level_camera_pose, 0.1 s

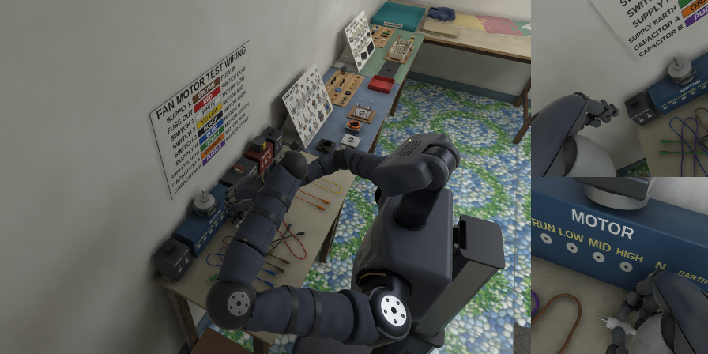R -99 1151 874, -20 91 -38, -88 0 47, 0, tips 18 35 106, 19 56 108, 7 44 62, -10 43 56, -22 42 51. L -27 719 616, 0 100 0, 93 0 -37, 96, tips 15 12 123, 21 -106 124, 4 -106 125, -13 -107 122, -28 -104 102. Camera 1166, 1 70 71, 100 -1 0
R475788468480591462412500547000t500500500i500500500m500500500r500500500l500500500 L493680404500600500593500463096t500500500i500500500m500500500r500500500l500500500

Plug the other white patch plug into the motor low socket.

R475787468t501509495i502490494m500501500
